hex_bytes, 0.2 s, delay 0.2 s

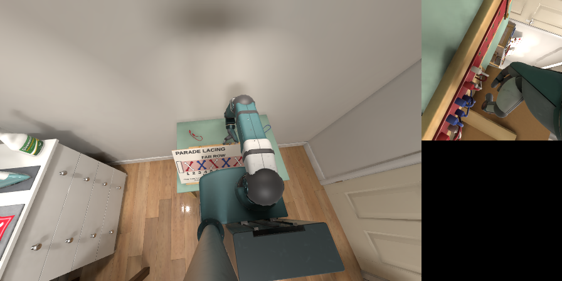R 115 891 387, -54 43 -72, 80 2 -59, 9, tips 17 30 107, 18 64 108, 6 44 71. Base. Head -6 63. Camera 965, 0 89 45, 100 0 0

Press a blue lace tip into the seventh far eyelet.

89B8A86AA8E08704B5E848008008008008008007FF803811800800800800800
